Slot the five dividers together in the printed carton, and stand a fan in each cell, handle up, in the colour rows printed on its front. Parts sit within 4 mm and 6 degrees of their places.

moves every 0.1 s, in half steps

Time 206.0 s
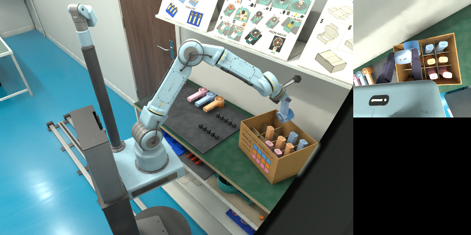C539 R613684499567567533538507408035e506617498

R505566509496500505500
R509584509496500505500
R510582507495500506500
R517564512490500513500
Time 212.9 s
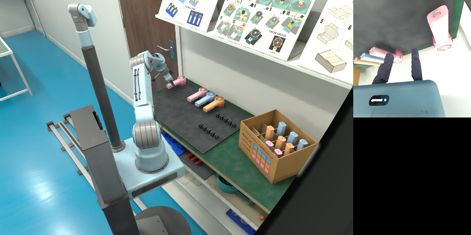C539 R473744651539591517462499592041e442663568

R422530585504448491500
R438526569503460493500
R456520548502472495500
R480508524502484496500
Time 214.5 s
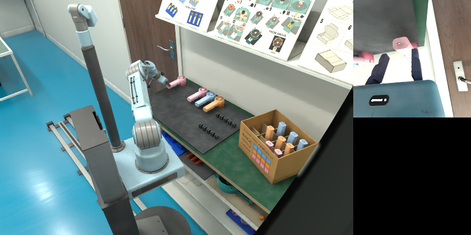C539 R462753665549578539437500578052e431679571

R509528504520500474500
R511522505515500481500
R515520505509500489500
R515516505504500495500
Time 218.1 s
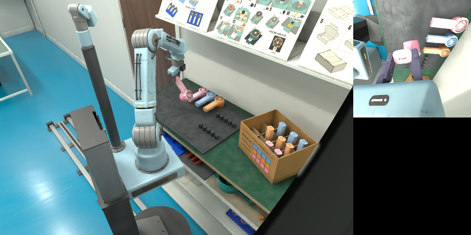C539 R489704596493599511559496580035e458615530

R557454423511562518500
R566458422515564516500
R573464421515562511500
R580466420516560509500
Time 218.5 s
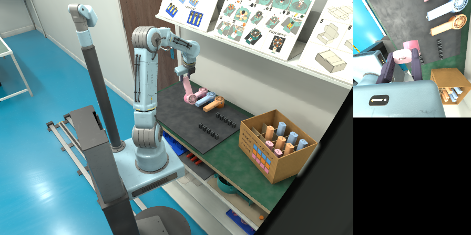C539 R504695579491596526590497543035e462607513

R587468419516562507500
R594472418515562505500
R599476417516560503500
R596478414516556498500
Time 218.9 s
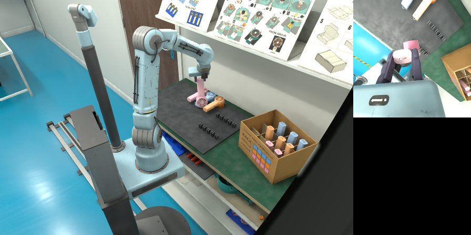C539 R522689563501592539600498503035e465603500

R591480410514554498500
R590484407512552497500
R595490402511552494500
R594494400511550494500e513498491
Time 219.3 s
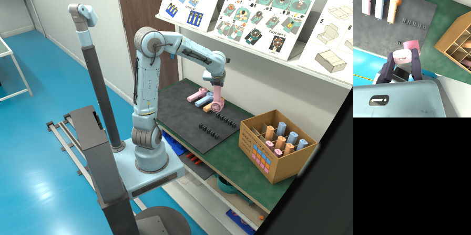C539 R545686539523587544591497458035e467601492

R590496398511548494500
R590496398510546493500
R586496396508544493500
R585494394508546493500
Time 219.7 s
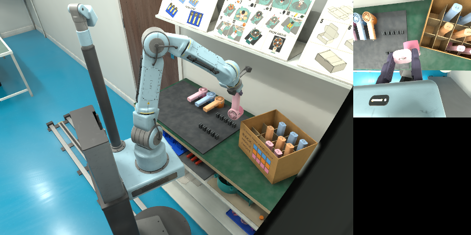C539 R565685516542582539570498429035e472602492

R584494397508544493500
R583492399508542493500
R577494407508538493500
R562496425505532494500
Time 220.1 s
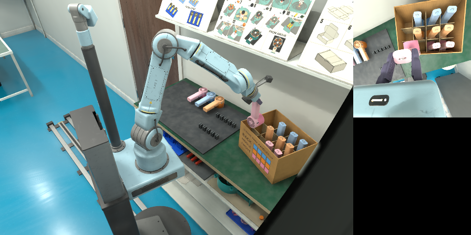C539 R582684495556578528545500411035e482605494

R544498447502524495500
R520498474502512496500
R506500492
hold
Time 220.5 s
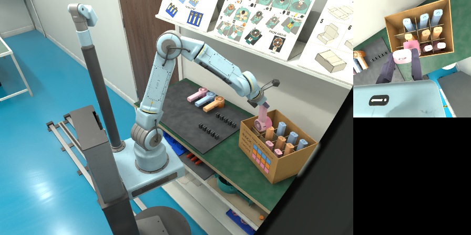C539 R586683489560576524538500407035e486606495

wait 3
R501500503
hold
R499500502
hold
hold
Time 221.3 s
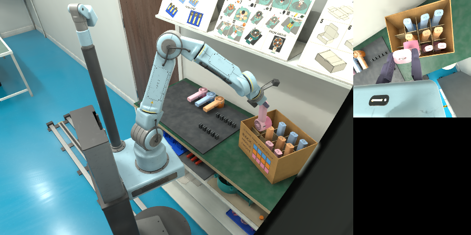C539 R586683490560576525538500407035e486606495

hold
R497528503499500506500
R496556505498500510500
R500568504497500507500
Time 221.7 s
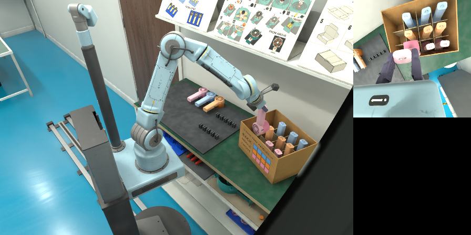C539 R586691491556579524538501407035e489608497

R500568500498500505500e538524522
R501568498
R502570501499500502500
R502566501498502504500
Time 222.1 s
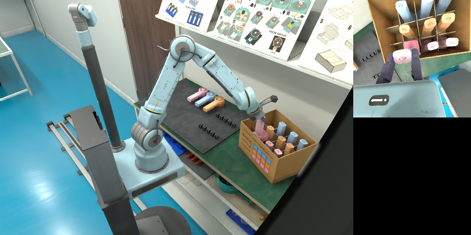C539 R586707491554581523538501407035e498613501

R502566501498502505500
R504564502498502505500
R504562502498502504500
R502556501497504501500
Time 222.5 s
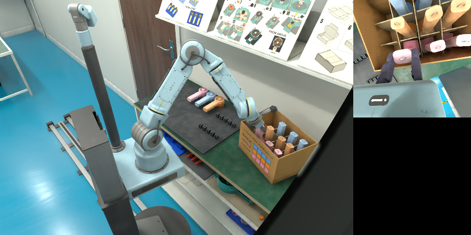C539 R587721491552583520536500407035e507620505

R498550504497508501500
R498546504498510499500
R499542502496508498500
R498524499
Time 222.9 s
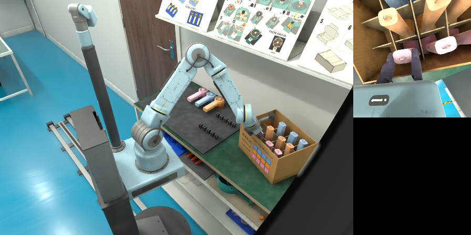C539 R587730491554583515530498405035e512627510

R498506499500502500500
hold
hold
R499502502500508500500
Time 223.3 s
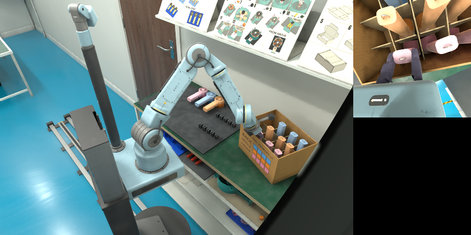C539 R587731491554583514529498404035e512627511

R497506501498516499500
R497506503498512499500
hold
R500502500
